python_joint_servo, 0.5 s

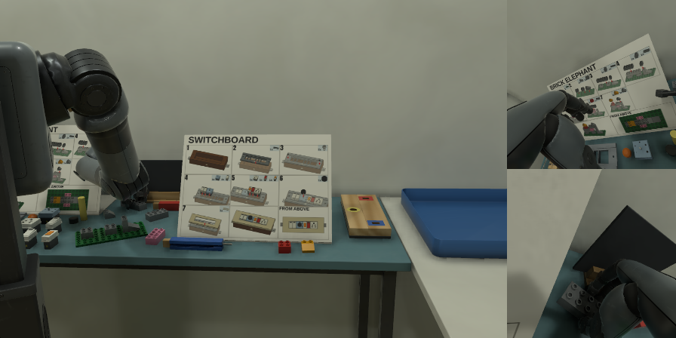R joints 29 17 -16 62 -12 -77 78, 657 -344 776, -1 0 -100, 52 -86 0, 25, tips 16 28 123, 26 69 124, 6 69 125, -13 40 63. L joints 95 37 -79 82 -114 72 -109, 603 -59 1044, 0 0 -100, -100 0 0, 96, tips 17 13 122, 29 -106 123, 6 -107 125, -18 -107 121. Torso joints 672. Base. Camera -830 -177 1286, 89 -36 -27, -38 -92 -3
right.servo_j([0.504, 0.296, -0.283, 1.084, -0.207, -1.342, 1.363])
right.gripper.move(0.025)
right.move_thumb(0.016, 0.028, 0.123)
right.move_index(0.026, 0.069, 0.124)
right.move_middle(0.006, 0.069, 0.125)
right.move_ring(-0.013, 0.040, 0.063)
left.servo_j([1.654, 0.639, -1.387, 1.438, -1.993, 1.265, -1.906])
left.gripper.move(0.096)
left.move_thumb(0.017, 0.013, 0.122)
left.move_index(0.029, -0.106, 0.123)
left.move_middle(0.006, -0.107, 0.125)
left.move_ring(-0.018, -0.107, 0.121)
torso.move(0.672)
base.move(0.000, 0.000, 0.000)

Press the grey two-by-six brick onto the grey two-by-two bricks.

right.servo_j([0.500, 0.301, -0.277, 1.114, -0.203, -1.359, 1.344])
right.gripper.move(0.010)
right.move_thumb(0.022, 0.066, 0.105)
right.move_index(0.024, 0.047, 0.117)
right.move_middle(0.006, 0.047, 0.116)
right.move_ring(-0.013, 0.040, 0.059)
left.servo_j([1.655, 0.639, -1.387, 1.440, -1.993, 1.265, -1.905])
